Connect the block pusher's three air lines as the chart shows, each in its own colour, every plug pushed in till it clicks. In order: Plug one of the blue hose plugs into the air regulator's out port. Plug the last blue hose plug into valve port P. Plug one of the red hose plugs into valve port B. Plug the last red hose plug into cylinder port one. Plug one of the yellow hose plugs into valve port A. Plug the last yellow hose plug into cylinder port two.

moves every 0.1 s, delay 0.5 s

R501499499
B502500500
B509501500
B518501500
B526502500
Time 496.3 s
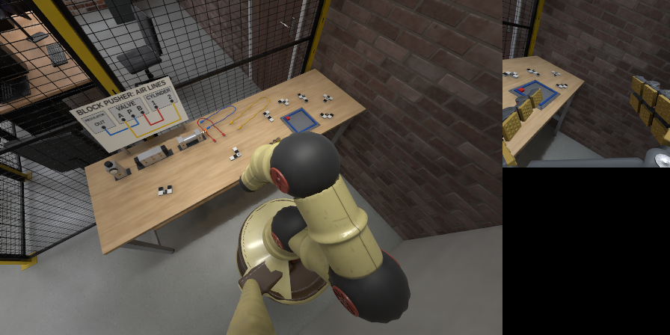C562 R549665369568507573568456441132e525564284

B532503500
B537503500
B540503500
B541503500
B541503500
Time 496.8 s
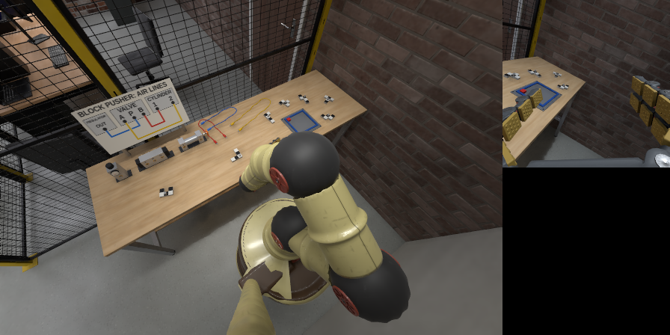C562 R549664370568507573568456441132e524564286

B538503500
B532502500
B525502500
B518502500
R503498498 B509501500
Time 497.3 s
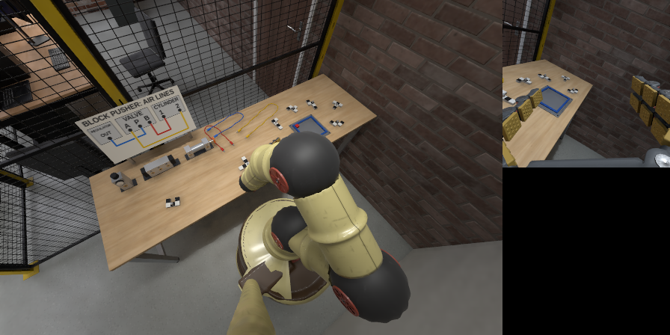C562 R549665369568507573567456441132e525564284

hold
hold
hold
hold
R500499501493499493460
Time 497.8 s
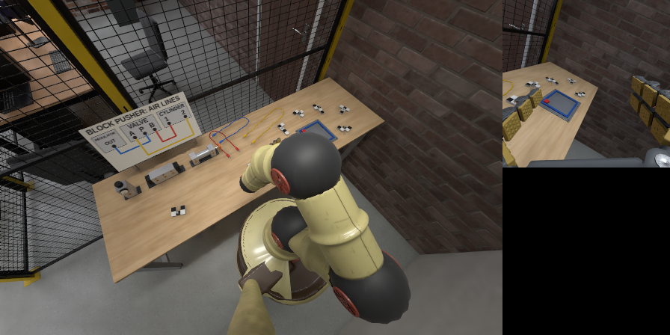C562 R550665368568507573567456441132e527564283

R501499500485499484460
R501499499477498475460
R501499499471497469500
R501499499468496466460
R501499499467497466460
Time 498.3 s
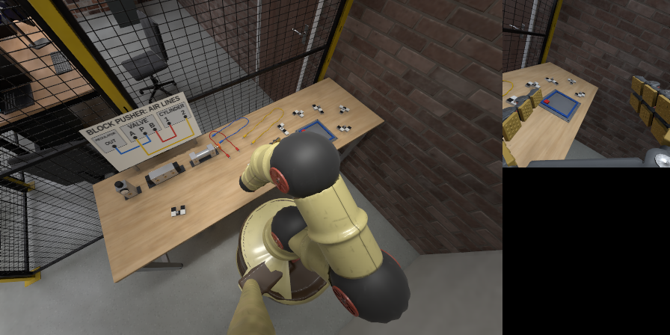C562 R549665369568507573566451443132e525563285

R502499499468497466460
R501499500468497465460
R502499499468497465460
R501499499468497465460
R502499499467497466460
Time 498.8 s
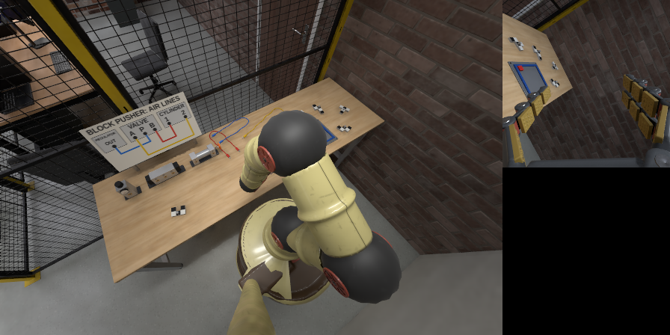C562 R549665369568508573524404488103e519559294

R501499499467497466464
R501499499468497465500
R501499499468496465500
R501499500467496465500
R502499500467497465500
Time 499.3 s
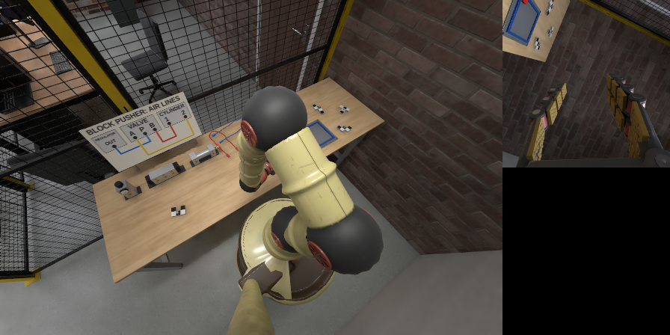C562 R550665369568508573460421546057e512556304

R502499499468497465500
R501499499470497467500
R501499499481498480500
hold
R502498499500500499500
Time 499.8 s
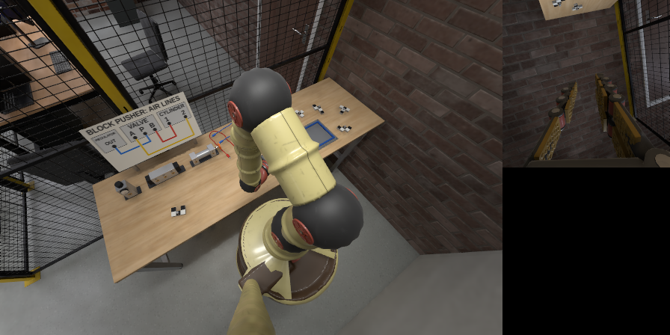C562 R550665369568508573427499568030e507555313

hold
hold
hold
hold
hold
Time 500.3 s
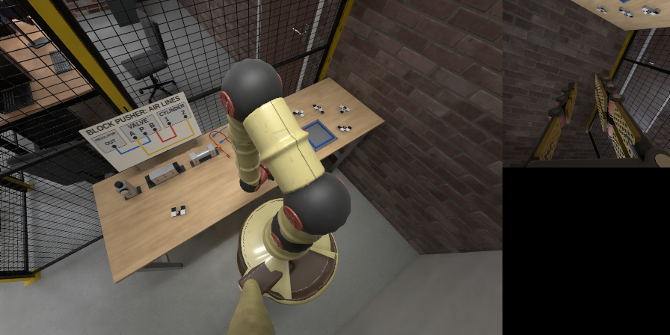C562 R550664368568507573431541560030e504555316

R501498499
Re495498506
Re497499506
hold
hold
R498503503498499501500
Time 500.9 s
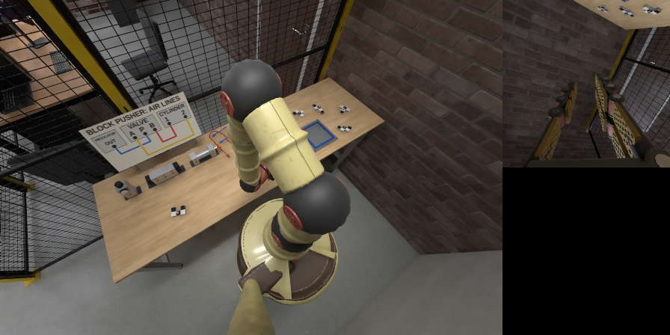C562 R550664369568507573431541560030e504555316

R494509509496498502500
R486518518494497503500
R479526525491495504500
R472530529489493504500
R470530530488491504500
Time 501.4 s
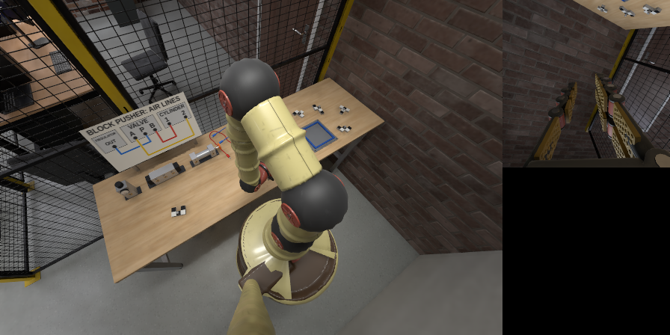C562 R549665369568508573431541560030e503555317

R468529530487490505500
R467528530487490505500
R464527530488489504500
R463526529488487503500
R461521529487486503500
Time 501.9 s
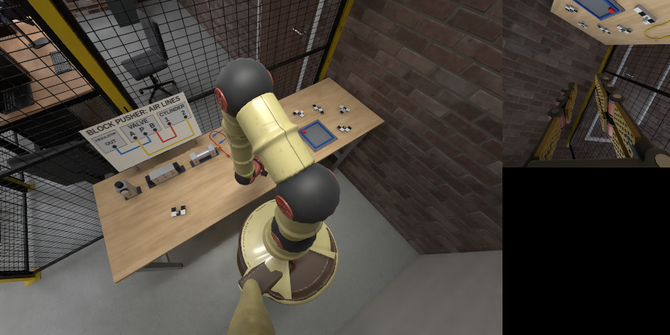C562 R537680383560524577423546545030e500559323

R459516528487485502500
R458511527488484502500
R458508525489484501500
R459507524489484501500
R459507523489483500500
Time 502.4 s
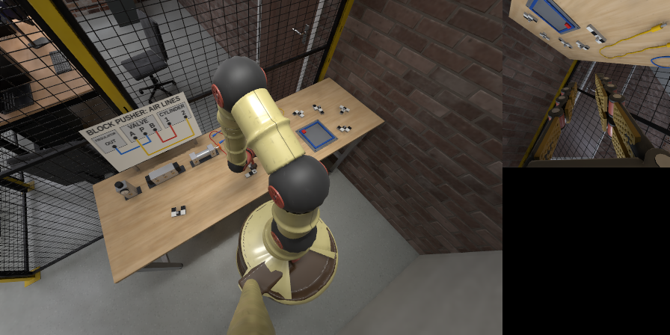C562 R517695399542545579414549518030e498561328

R460506521490482500500
R461506518491482499500
R463505516491482499500
R465506515492482498500
R467505514493482498500
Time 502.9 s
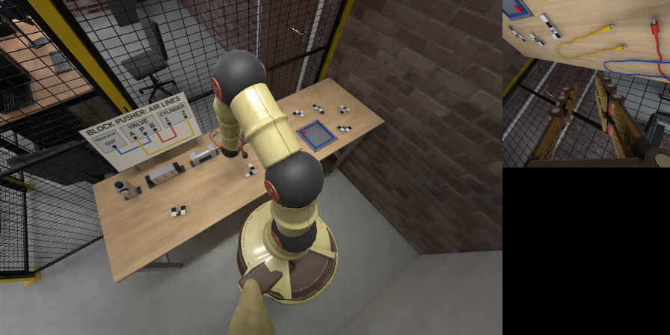C562 R494701413520562576414549483030e498559331

R468506513493482498500
R470505511493482497500
R472506509493482497500
R474505509494481497500
R476505508495481496500
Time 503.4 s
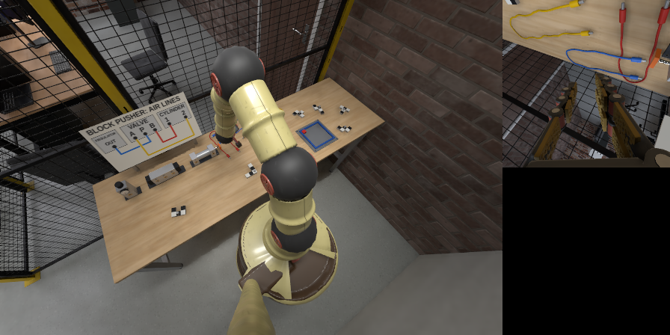C562 R473706422499573569428547449030e497561335

R478505506495482496500
R480506505495482496500
R483506505495482495500
R485505504496482495500
R486505504496482495500
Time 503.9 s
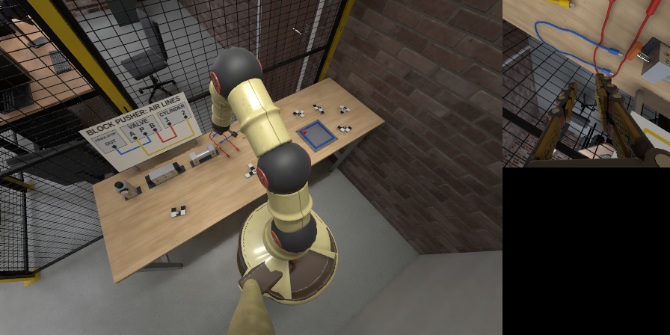C562 R458710428483581556453544423030e496564340

R489505503496482495500
R491505503496482495500
R493506503497482495500
R496506503497483494500
R498506502497483494500
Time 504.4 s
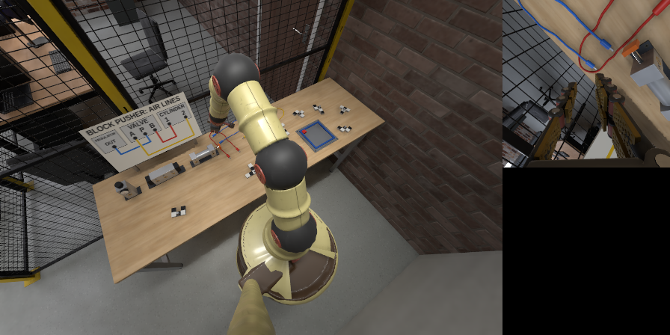C562 R448714431475588542486539409030e496571344

R500506502497483494500
R502506501496483493500
R505506502496483493500
R506506503497483493500
R508506502497484493500
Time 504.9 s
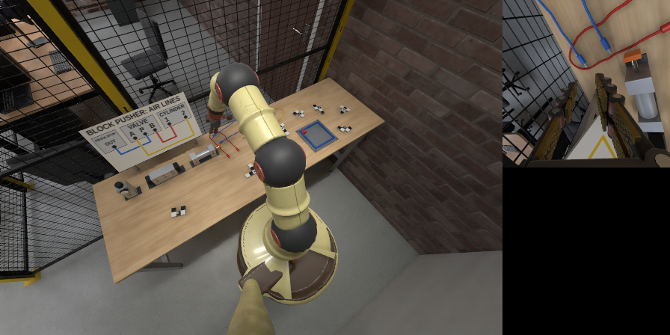C562 R444718433474593527521533408030e496578348

R509505502497485493500
R508504501497489495500
R506502501498493497500
R504500500499496498500
R502499499500498499500
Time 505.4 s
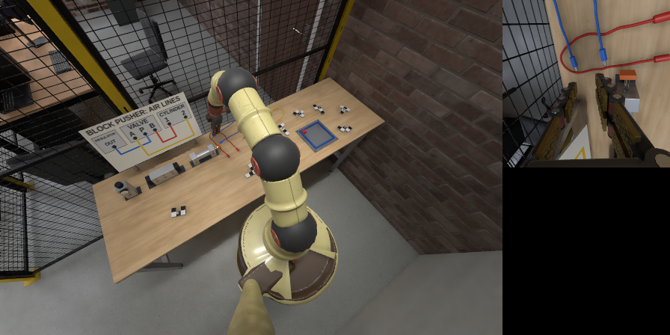C562 R446722434480597513553521418030e495584354

R501498499
hold
hold
R503504500499500500500
R506511502498499499500
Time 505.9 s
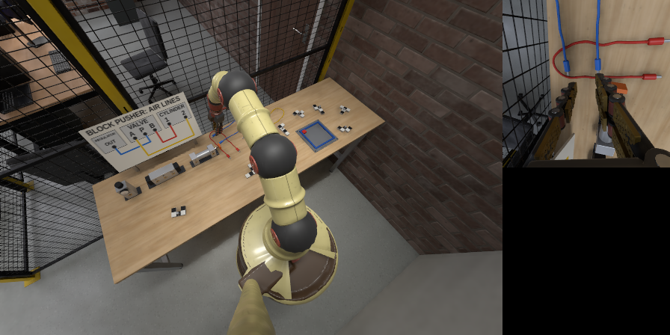C562 R449724435485599507564515425030e494588356

R510521503495499499500
R512528505493500500500
R514533505491500500500
R513533504491499499500
R509532501494499499500
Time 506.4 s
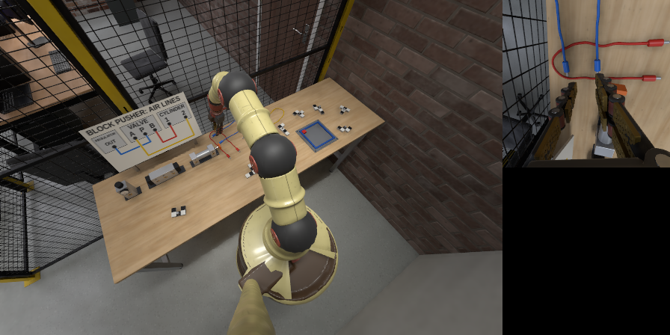C562 R450727435486599505565514425030e495590358

R503530498496500500500
R500521497498500500500
R499512497500500500476
R499504498
R500501498
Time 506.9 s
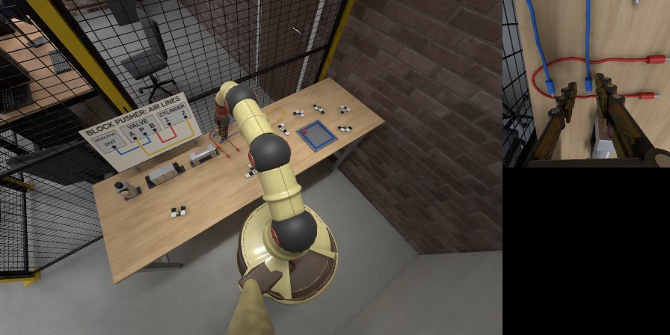C562 R456745437487599490566501425030e496610367

hold
hold
hold
hold
hold
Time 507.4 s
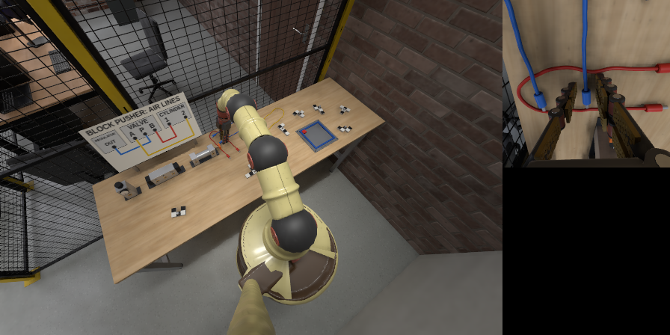C562 R456752437487599488566499425029e496617369

R500493499
R500486499
R500475499
R500469498
R500472498
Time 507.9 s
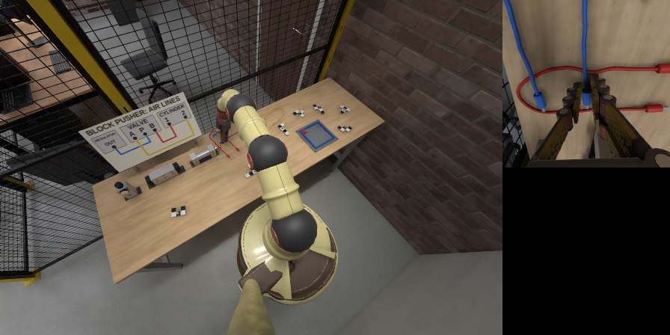C562 R456752437487599488566499425014e496617369

R501482497
R501491498
R500494500
hold
hold
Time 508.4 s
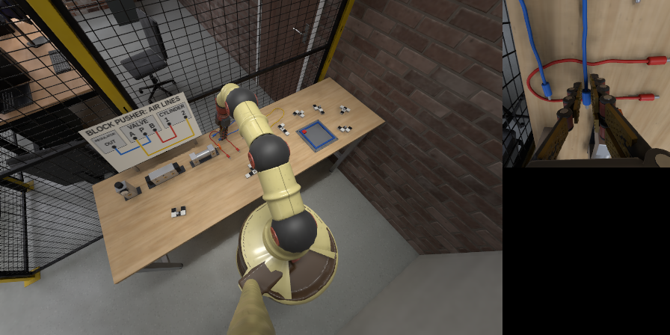C562 R456741437487599489566500425013e496608367

hold
hold
hold
R500497498
hold
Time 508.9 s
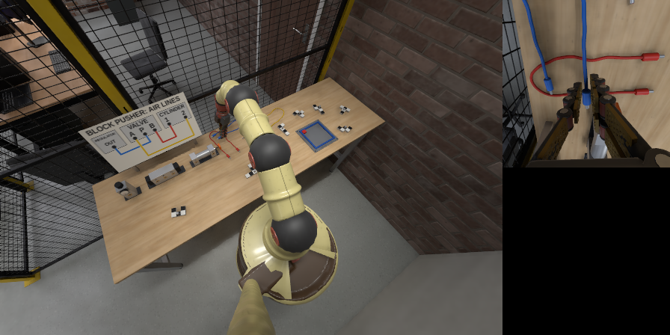C562 R456739437487598488566500425013e497607366

hold
R500498498
hold
R500497498
R502491499
R504483500
R507469500
R510456501
R512447502
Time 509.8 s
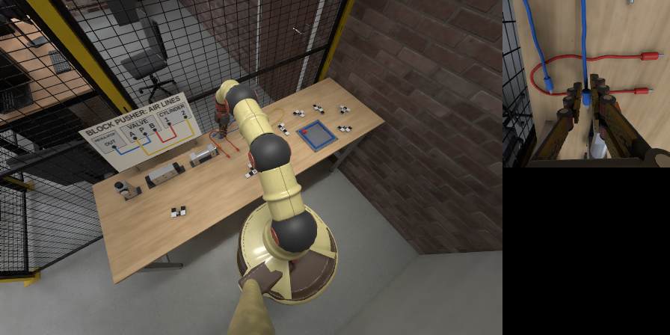C562 R456738437487598488566500425013e497606366

R513445502
R512445502
R512445503500501499500
R512444503501502499500
R512444502502503500500
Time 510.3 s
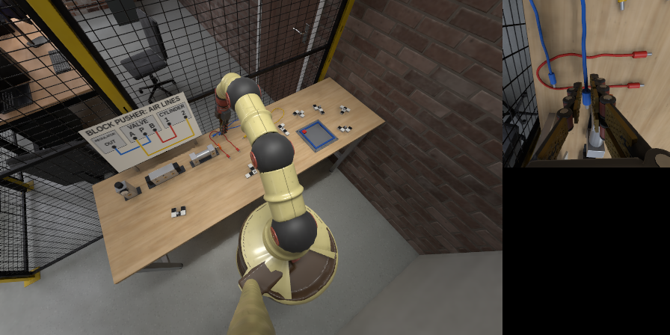C562 R459724438487599489566500425013e500593363

R513444502503505500500
R513444502504506500500
R512444503504507499500
R512445503504507499500
R512445502504508500500
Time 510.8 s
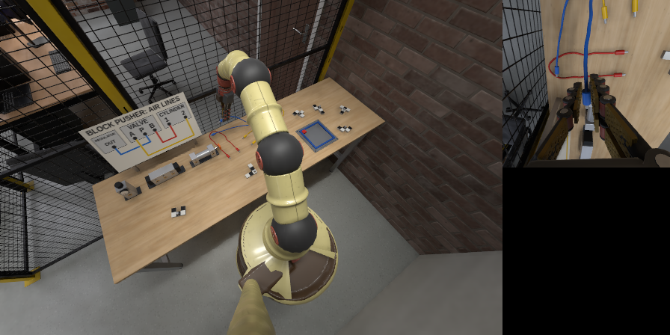C562 R466695440487599491564502423013e506575356

R512445501504509500500
R510444498505509500500
R508444495505508500500
R506445488505508500500
R503447482504509500500
